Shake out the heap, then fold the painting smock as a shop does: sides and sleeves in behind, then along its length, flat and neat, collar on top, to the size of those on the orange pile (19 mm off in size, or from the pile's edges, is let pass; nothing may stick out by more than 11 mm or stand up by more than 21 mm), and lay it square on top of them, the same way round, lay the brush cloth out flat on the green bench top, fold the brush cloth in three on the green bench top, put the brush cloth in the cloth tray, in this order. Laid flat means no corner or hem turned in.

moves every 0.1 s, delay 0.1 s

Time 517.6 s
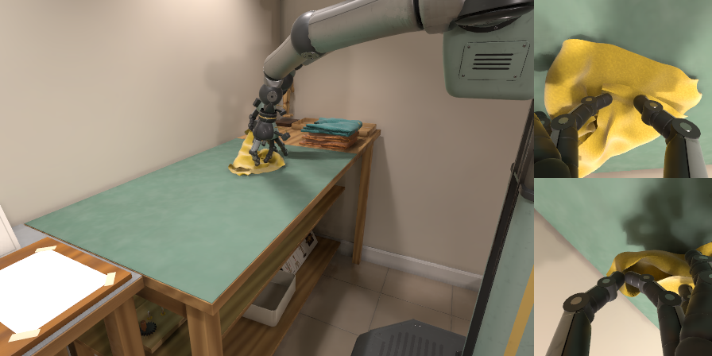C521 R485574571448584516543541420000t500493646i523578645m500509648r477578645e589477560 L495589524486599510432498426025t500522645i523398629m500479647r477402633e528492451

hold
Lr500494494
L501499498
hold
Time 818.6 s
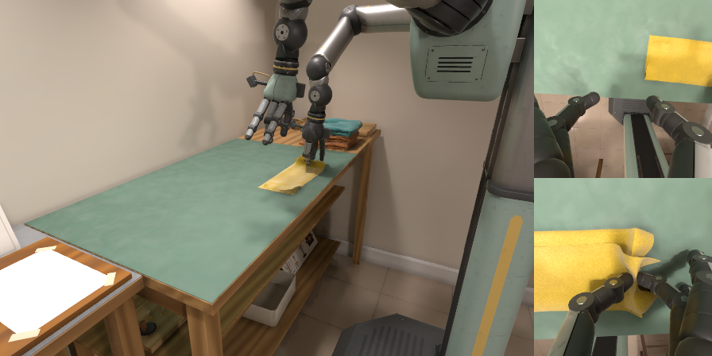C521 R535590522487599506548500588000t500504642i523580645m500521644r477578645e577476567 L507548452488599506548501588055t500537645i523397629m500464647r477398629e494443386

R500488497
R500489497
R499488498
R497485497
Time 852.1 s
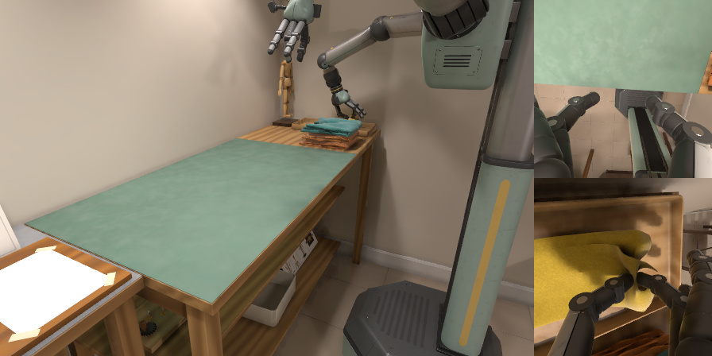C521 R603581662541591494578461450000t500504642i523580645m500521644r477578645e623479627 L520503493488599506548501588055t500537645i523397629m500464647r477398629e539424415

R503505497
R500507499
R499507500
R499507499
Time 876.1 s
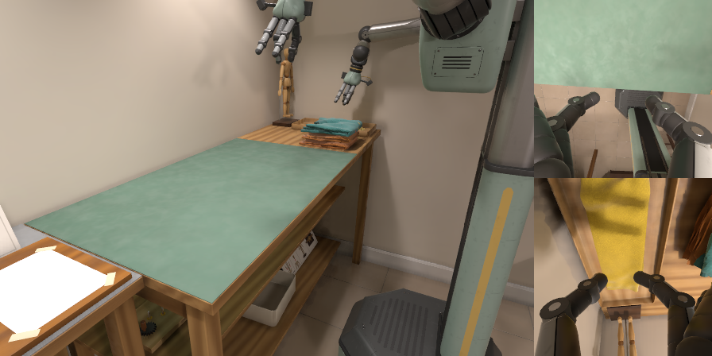C521 R596560664478597509452498412028t500474645i523603629m500519646r477599632e674476618 L513503480488599506548501588055t500537645i523397629m500464647r477398629e532425402

R474498513500500503500t500508500m500496500
R472502511500500503500t500506498i500498502m500491497r500502498
R473504511500501504500t500501500i500499500m500499500r500503497e472496503
R474504512500501504500t500503500m500500501
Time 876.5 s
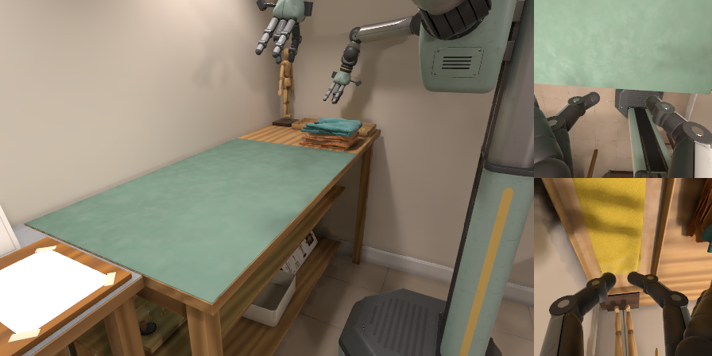C521 R584560670473596509452494413011t500483644i523602629m500511645r477599632e663475620 L513503480488599506548501588055t500537645i523397629m500464647r477398629e532425402

R474503512500500504500t500506498i500498501m500493497r500503498
R473505512500500504500t500500501i500502499m500501501r500504496
R473506512500500504500t500501500m500499500
R474506510500500504500t500499501m500505502
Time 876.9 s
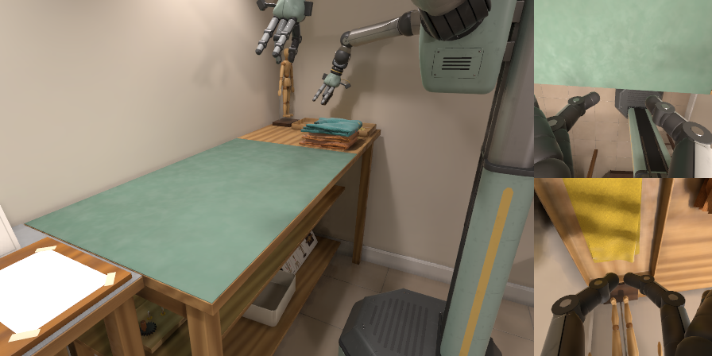C521 R572563676468594508452491413006t500486644i523603629m500509645r477601631e650475621 L513503480488599506548501588055t500537645i523397629m500464647r477398629e532425402

R478511503500500503500
R484516497500501502500
R487518495500501502500
R488518495500500502500
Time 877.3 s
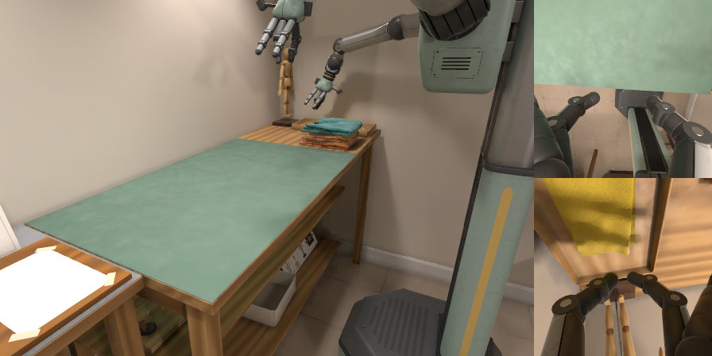C521 R563568678465593507452488413010t500485645i523603629m500513646r477603629e640479621 L513503480488599506548501588055t500537645i523397629m500464647r477398629e532425402

R487518493499500502500
R485517493499500502500
R485518493500500502500
R486517493500500502500
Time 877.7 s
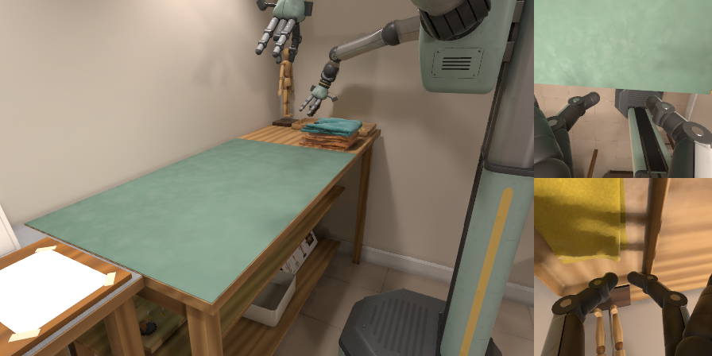C521 R557577676462592506452486413010t500485645i523603629m500513646r477603629e634484620 L513503480488599506548501588055t500537645i523397629m500464647r477398629e532425402

R492509496
R498501498500500501500
hold
hold
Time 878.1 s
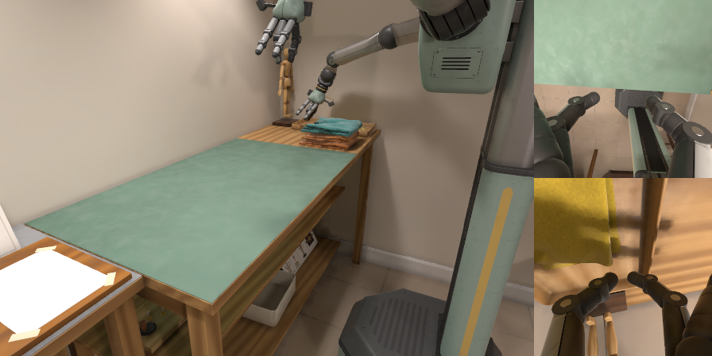C521 R553582675460592506452485414010t500485645i523603629m500513646r477603629e631487619 L513503480488599506548501588055t500537645i523397629m500464647r477398629e532425402

hold
hold
R501502498
R501506498
R501507499
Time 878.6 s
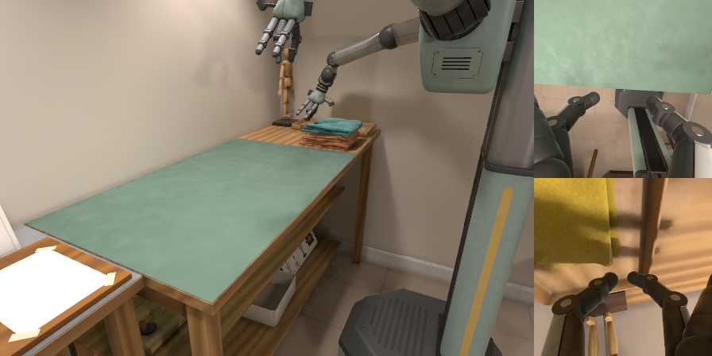C521 R553582675460592506452485413010t500485645i523603629m500513646r477603629e631488619 L513503480488599506548501588055t500537645i523397629m500464647r477398629e532425402

R501506499
R501506498
R501507498
R501505498
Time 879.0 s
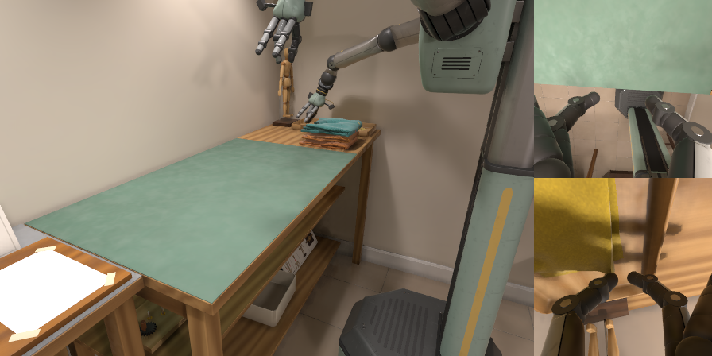C521 R553586675460592506452484413010t500485645i523603629m500513646r477603629e630490618 L513503480488599506548501588055t500537645i523397629m500464647r477398629e532425402

R501503498
R501502498
R501502498
R501502498
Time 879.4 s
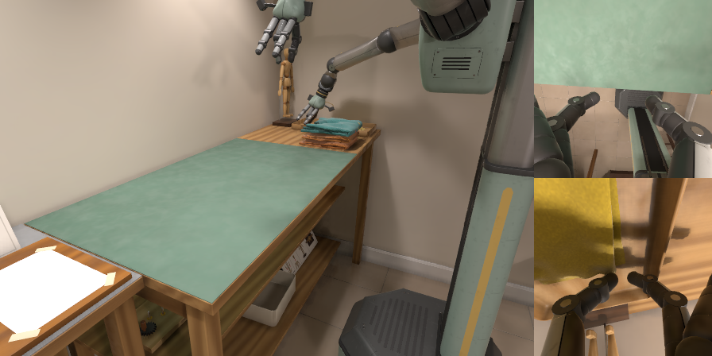C521 R553588675460592506452485413010t500485645i523603629m500513646r477603629e629491618 L513503480488599506548501588055t500537645i523397629m500464647r477398629e532425402

R501502499
R501502499
R500502498
R500501498
